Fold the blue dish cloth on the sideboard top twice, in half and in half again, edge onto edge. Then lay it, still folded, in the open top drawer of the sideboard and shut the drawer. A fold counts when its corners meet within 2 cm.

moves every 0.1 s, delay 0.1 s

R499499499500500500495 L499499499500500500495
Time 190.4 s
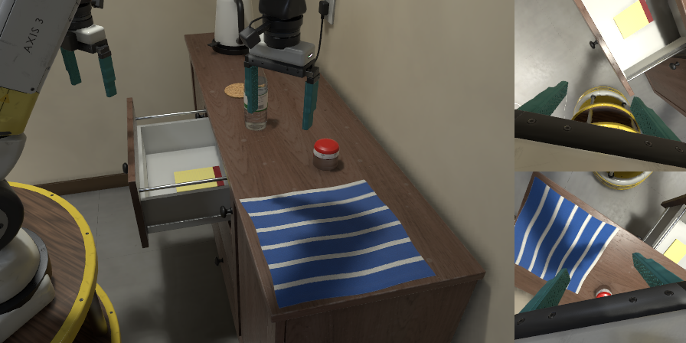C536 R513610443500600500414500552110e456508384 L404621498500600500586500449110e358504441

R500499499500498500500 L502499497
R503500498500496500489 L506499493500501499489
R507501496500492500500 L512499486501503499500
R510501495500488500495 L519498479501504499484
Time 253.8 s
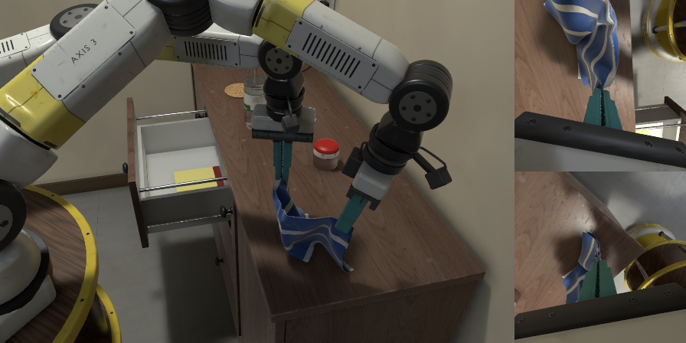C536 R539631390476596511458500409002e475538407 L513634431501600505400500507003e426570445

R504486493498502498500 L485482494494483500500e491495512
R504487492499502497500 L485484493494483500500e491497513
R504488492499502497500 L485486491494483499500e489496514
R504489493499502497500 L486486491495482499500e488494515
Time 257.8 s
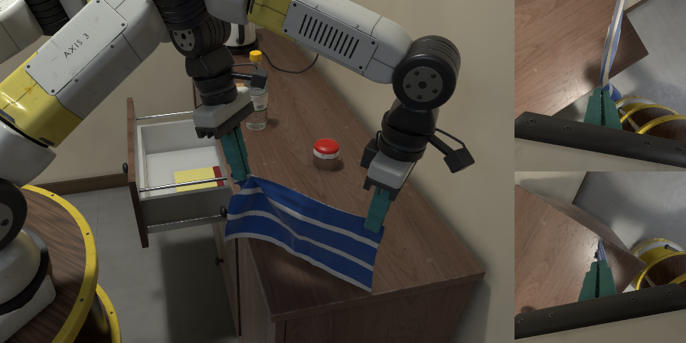C536 R551627386492600504448499414002e474538409 L497627418522596486449500414003e404563468

R514511527498500497500 L515515527501500501500e508515499
R516511528498500497500 L516515529501500501500e509514497
R517512529499500497500 L516515529501500501500e510515496
R516515529499500496500 L516516528501500501500e512516494
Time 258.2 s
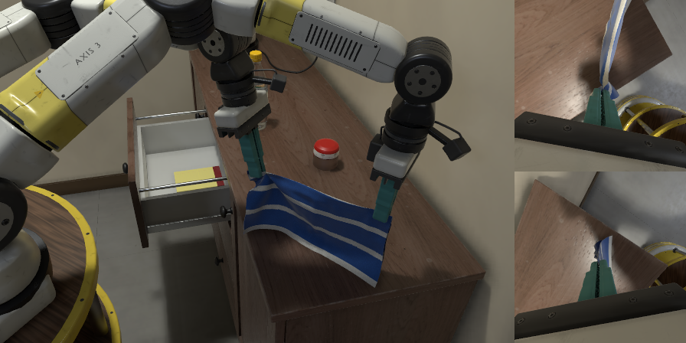C536 R558633399496600501448499414002e476546414 L505634431520597487448499414003e407569467

R515519528498500496500 L515518528502500502500e513516492
R515522526498500496500 L514521527e513517491
R514525523498500496500 L514523524502500501500e513518491
R512526522498500495500 L512523522502499501500
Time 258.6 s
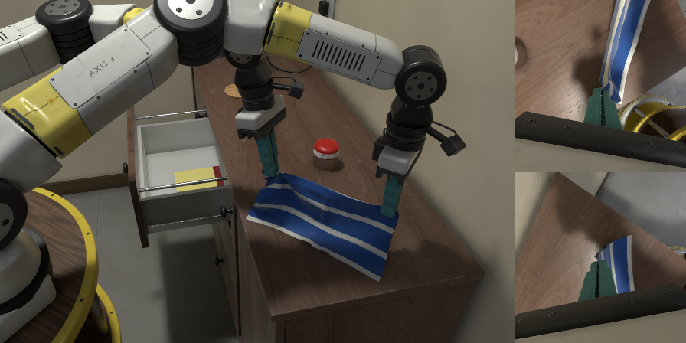C536 R565643411501600498448499415002e478556418 L512644443517598489448499415003e413576464

R511525520498500495500 L510523520502499501522
R509522517498500496500 L508520518502500501500
R507519513499500497500 L507517514501500501526
R505513509499500497500 L504511509501500501500
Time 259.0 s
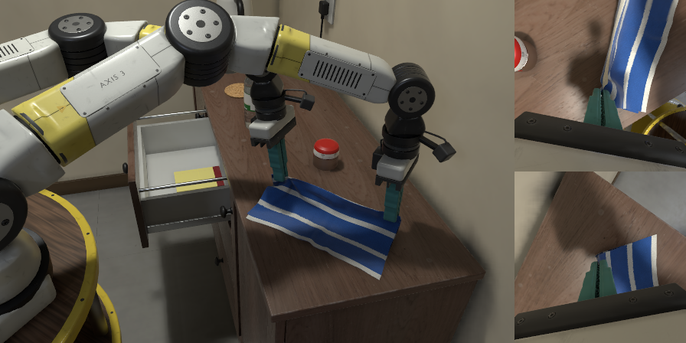C536 R570654419507600495448499415002e479566421 L517654451515598490448500414023e418582459

R502507506 L502504506
R500502503 L500499503
L499496501500500500504
R499499500 L497491500
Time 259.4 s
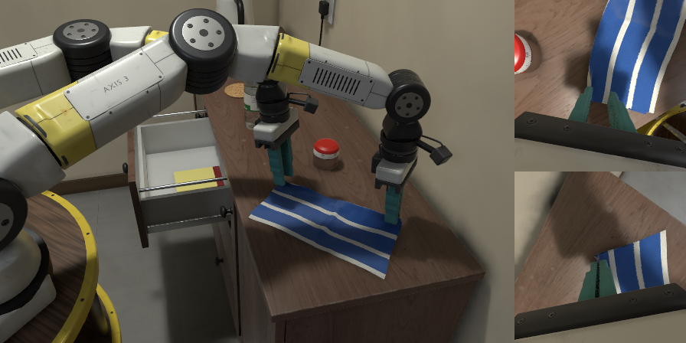C536 R571656420508599494448499415002e479568422 L518654453514599491448500414033e419583458

L496486500
L496482500
L496481500
L495485500e499497501
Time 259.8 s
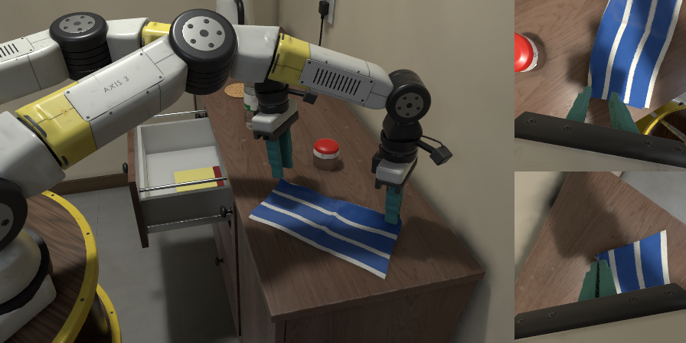C536 R571656421508599494448499415002e479568421 L516648453515599491448500415033e418579459

L496489500
L497494499
R499499499
hold
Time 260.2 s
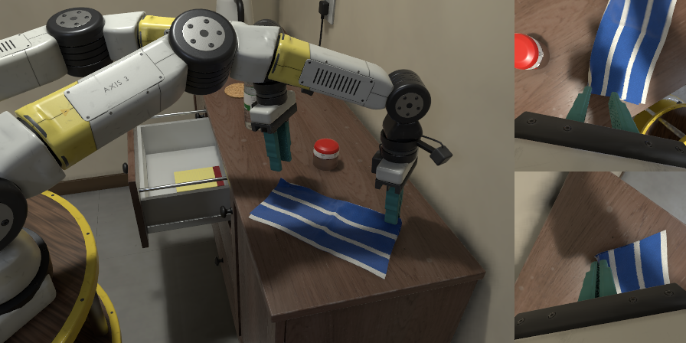C536 R571656420508599494448499415002e479568421 L516645453514599491448500414033e417578459

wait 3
L498499500
L497498500
hold
hold
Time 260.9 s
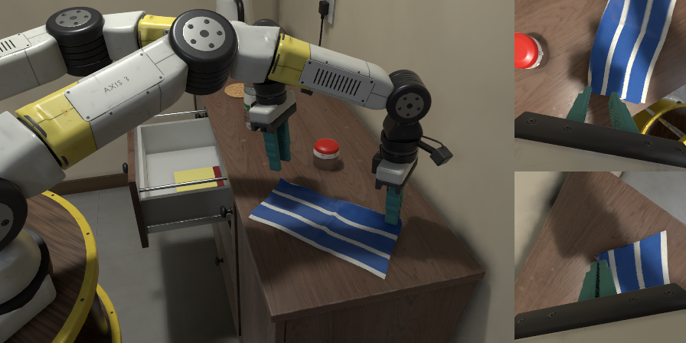C536 R571656420508599494448499415002e479568421 L515645453514599491448500414033e417578460

hold
L500504501500500500495
L502509503500500499493
L505516505
L508521507
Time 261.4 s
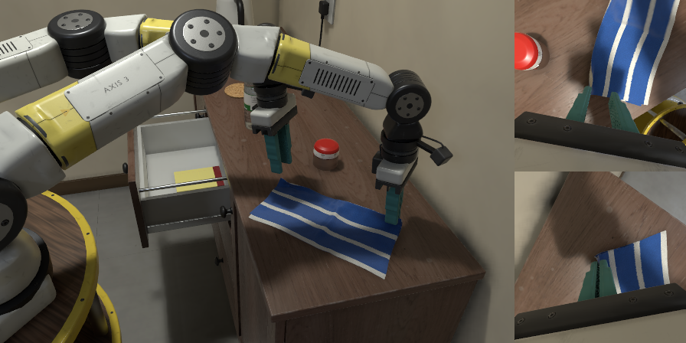C536 R571656420508599494448499415002e479568421 L517649455515598491448500414033e418580459

L508524506500500499500
L507523504
L504519502500499499500
L502514500
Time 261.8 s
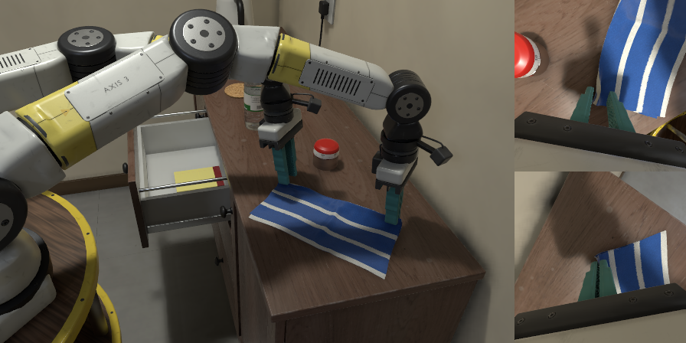C536 R571656420508599494448499414002e479568421 L521659457516598490449500414026e422586455

L501510499
L500505499
hold
L498499499
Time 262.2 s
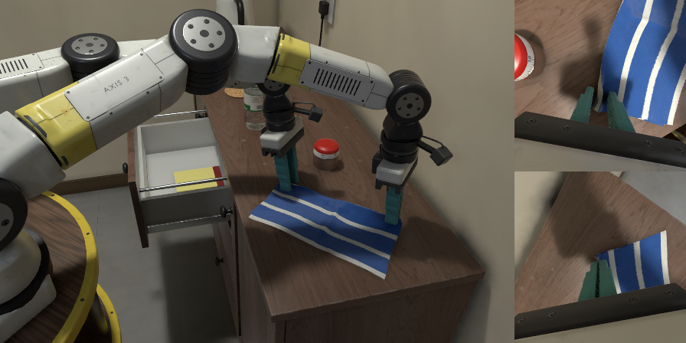C536 R571656420508599494448499415002e479568421 L521662457516598490449500414026e423588454

L498499499
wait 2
L499501499
L499502499500500500494
L497501498
L496501496500500500487
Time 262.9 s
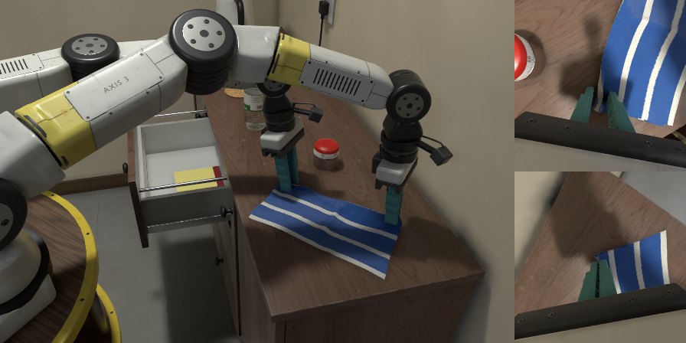C536 R571656420508599494448499414002e479568421 L521663457516598490449500414026e423588454

L496502496
L496502495500500500475
L496501496
L496502496
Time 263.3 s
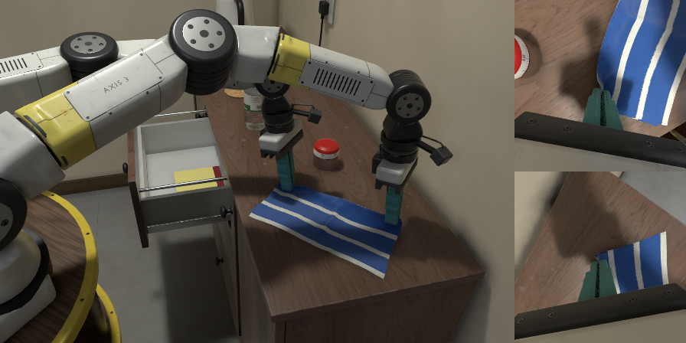C536 R571656420508599494448499415002e479568421 L520663455516598490449500414002e422588455

L497502497
hold
L498503498
hold
hold
